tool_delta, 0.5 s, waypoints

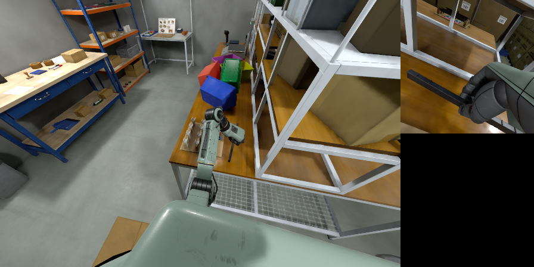R 198 647 534, 6 98 20, 95 0 -30, 7, tips 20 43 149, 31 69 150, 8 68 150, -13 50 71. Base. Head -75 48. Camera 728, -1 74 67, 100 1 0

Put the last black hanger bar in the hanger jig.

R511432427507500463493t501519493i498491496m499491496r500503496 B500500500
